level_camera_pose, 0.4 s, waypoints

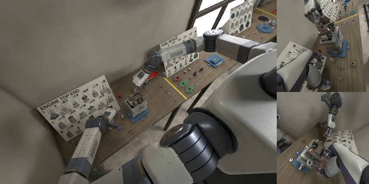R 10 723 481, 0 100 0, -79 0 -61, 26, tips 15 19 124, 15 75 125, 7 44 74, -10 40 66, -21 39 60. L -151 780 296, 0 100 0, -22 0 -98, 81, tips 15 2 124, 24 -95 125, 6 -95 125, -10 -40 66, -21 -39 59. Base. Camera 950, 0 84 54, 100 0 0
R503681370500600500421500439026t500500500i500500500m500500500r500500500l500500500 L462695324500600500478500402081t500500500i500500500m500500500r500500500l500500500 B500500500

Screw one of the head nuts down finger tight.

R500681370500600500421500439025t500499500l500500499 L462695324500600500478500402082l501500500
